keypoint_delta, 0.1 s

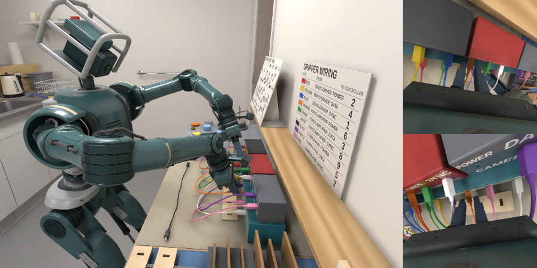R 107 441 638, 42 88 23, -11 30 -95, 18. L 142 383 747, 32 88 -34, -7 -34 -94, 18. Base. Camera 506, 0 36 93, 100 1 0

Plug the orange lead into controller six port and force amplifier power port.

R483474498506501493498503485 L490488500508502511501501511 B500500500
